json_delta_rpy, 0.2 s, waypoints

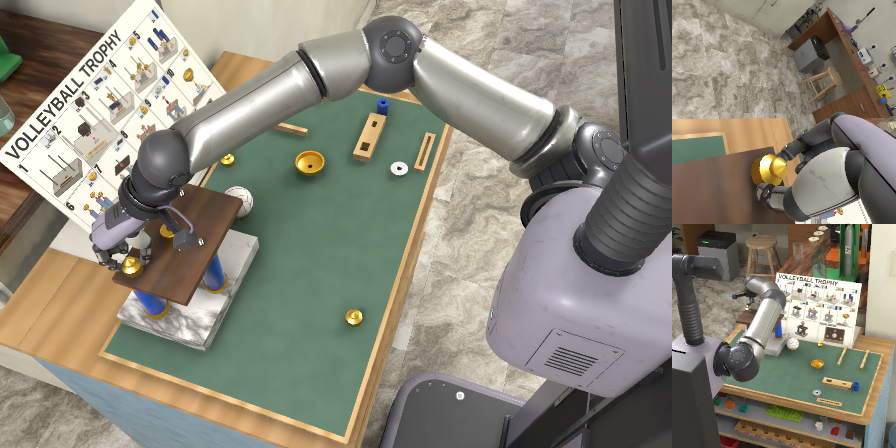R 617 89 180, 0 0 -100, 81 58 0, 11, tips 12 23 104, 13 57 106, 6 38 59, -9 35 52. Base. Camera 207 372 866, 19 -53 -83, -94 -33 -1

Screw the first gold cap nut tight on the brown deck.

{"arm": {"position": {"x": -1.1, "y": 1.0, "z": 0.8}, "grip": 0.22, "thumb": {"thumb_x": -1.4, "thumb_y": -5.1, "thumb_z": 0.0}, "index": {"index_x": 1.0, "index_y": 3.0, "index_z": -0.5}, "middle": {"middle_x": 0.0, "middle_y": 0.0, "middle_z": -0.4}, "ring": {"ring_x": 0.0, "ring_y": 0.0, "ring_z": -0.8}}, "base": {"forward": -0.1, "left": 0.1, "turn_left": 0.0}}
